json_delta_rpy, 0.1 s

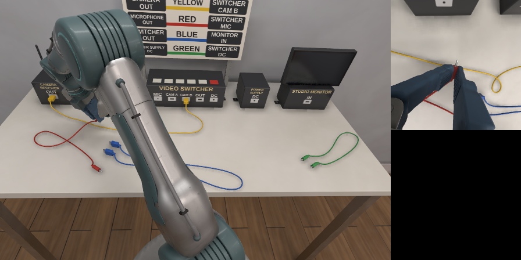R 402 505 61, 28 -7 -96, -3 -100 6, 7. Base. Camera -135 -13 637, 71 19 -68, 31 -95 5

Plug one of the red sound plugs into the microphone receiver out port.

{"arm": {"position": {"x": 7.5, "y": 2.0, "z": -1.4}, "rotation": {"roll": 0.5, "pitch": -0.5, "yaw": 2.8}, "grip": 0.06}}
